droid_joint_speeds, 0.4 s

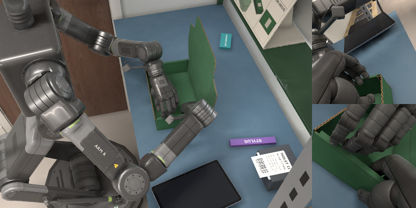R joints 31 41 -30 94 79 -80 -56, 435 -211 22, 0 0 -100, 14 99 0, 7, tips 15 45 123, 22 67 124, 4 67 124, -13 65 121, -27 66 109. L joints 39 4 -54 99 55 -70 -16, 349 -161 80, -7 -21 -97, -14 97 -20, 26, tips 15 -27 124, 21 -71 126, 4 -66 125, -12 -67 121, -27 -69 109. Torso joints 307. Base. Camera 127 -851 1036, 18 60 -78, 94 -33 -4

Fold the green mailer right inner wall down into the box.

[0.00, 0.00, 0.00, 0.00, 0.00, 0.00, 0.00, 0.91, -0.001, -0.018, 0.006, 0.001, 0.019, 0.005, 0.000, 0.010, 0.003, -0.001, 0.012, 0.002, 0.000, 0.002, 0.000, -0.02, 0.02, -0.01, -0.02, 0.00, 0.03, -0.03, 0.87, 0.000, 0.000, 0.000, 0.000, 0.009, -0.001, 0.000, 0.000, 0.000, 0.000, 0.000, 0.000, 0.000, 0.000, 0.000, 0.000, 0.000, 0.000, 0.000]
